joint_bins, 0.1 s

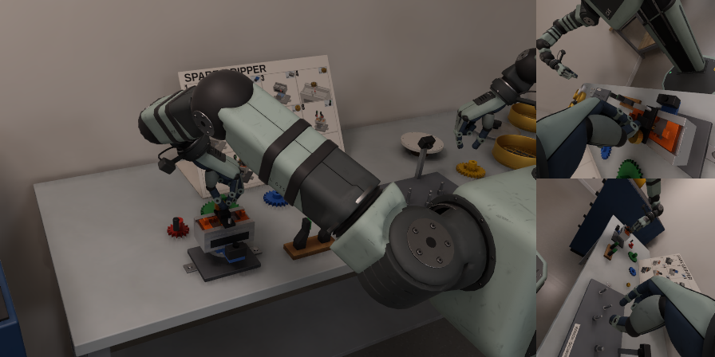R joints 160 64 28 111 45 -38 -100, 430 -282 1018, 0 -1 -100, 42 91 -1, 10, tips 12 23 104, 12 56 105, 5 37 62, -8 34 55. L joints 123 28 6 68 -38 -74 -96, 516 257 947, 2 -3 -100, 40 92 -2, 0, tips 26 -40 101, 20 -46 106, 5 -48 104, -9 -36 47. Torso joints 693. Base. Camera -292 611 1520, 75 -42 -51, -46 -89 6

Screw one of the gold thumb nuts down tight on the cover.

128 128 128 128 128 128 128 32 128 128 128 128 128 128 128 128 128 128 128 128 128 129 128 128 128 127 128 1 131 128 127 128 128 128 128 128 128 128 128 128 128 128 128 128
